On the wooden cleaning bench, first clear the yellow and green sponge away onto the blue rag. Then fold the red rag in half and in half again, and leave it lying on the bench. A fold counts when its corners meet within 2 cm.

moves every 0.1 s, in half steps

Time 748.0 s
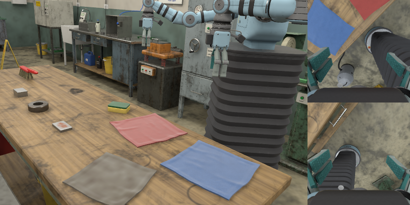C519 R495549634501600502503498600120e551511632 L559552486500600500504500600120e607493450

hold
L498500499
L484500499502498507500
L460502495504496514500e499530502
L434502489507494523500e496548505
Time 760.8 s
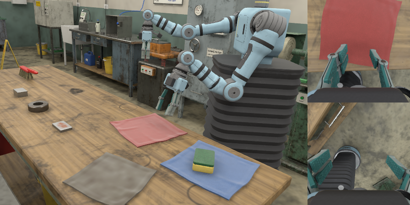C519 R495566634501600502503498600120e551528632 L517600516468593483433491574053e587576525

L459506598511522480500
L463504585510518476497
L468502570511516474500
L475502555509512478500
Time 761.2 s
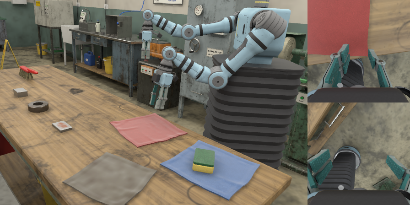C519 R494567634500600502503498600120e551528632 L508601536484598492444497583045e573567537

L486500529506506487500
L496500507
hold
hold
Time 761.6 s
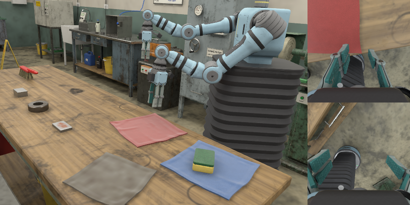C519 R494567634501600502503498600120e551528632 L506602540490599495446499584045e569563538

hold
hold
L500520500499500496500
L501540498499500491500
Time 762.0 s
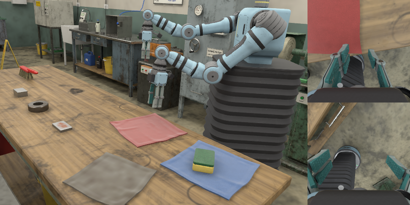C519 R495566634501600502503498600120e551528632 L506604540491599495446499584045e569563538

L499544497499500491500
L499540497499498491500
L499532497498498493500
L501524498499500496488
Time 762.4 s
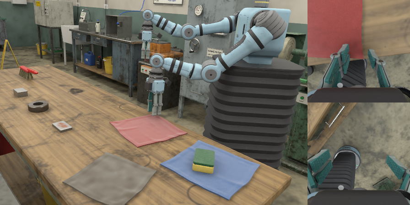C519 R494567634501600502503498600120e551528632 L506613539499600493445505584045e567561537

L504512495
L508504490500500500477
L510502489
L508502488500500500490
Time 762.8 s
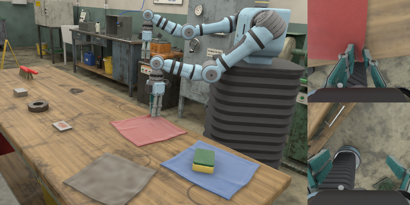C519 R495566634501600502503498600120e551528632 L508614538500600493445505584021e567562536

L509502486500500500490
L510502489500500500493
L506500494
hold
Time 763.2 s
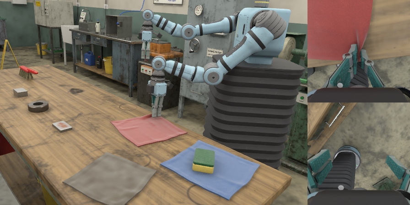C519 R495567634501600502503498600120e551528632 L509614536499600494446505584007e569564534

hold
hold
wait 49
L501494498503500505500
L502482494507500511500
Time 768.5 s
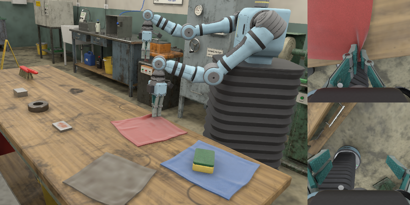C519 R494567634501600502503498600120e551528632 L509613536498600494445504584007e570564534

L506470489511500516500
L508460484514500521500
L512454477517502525500
L514450469519502525500
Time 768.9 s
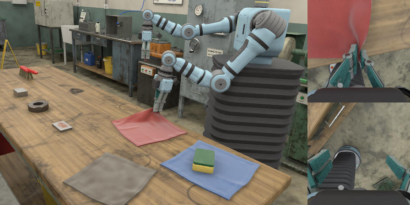C519 R495567634501600502503498600120e551528632 L511605532482598505446486583007e577571528

L517448461518502521500
L523448451519502519500
L530452441517502512500
L538460435512504502500
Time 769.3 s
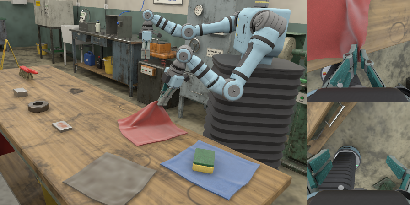C519 R495567634501600502503498600120e551528632 L515595524468593516450469581007e584573507

L546476431507504492500
L551498428503502486500
L550520432499502483500
L547538442499502483500
